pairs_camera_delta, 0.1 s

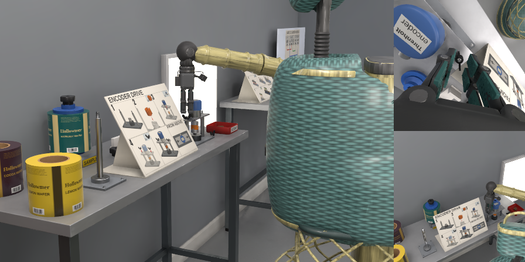R -41 -93 2188, -1 98 20, 7 20 -98, 25. Camera 519, 0 -98 -21

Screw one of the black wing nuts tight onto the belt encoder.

position x=+0 y=+12 z=+3 rotation rx=-0.1 ry=-2.6 rz=-0.6
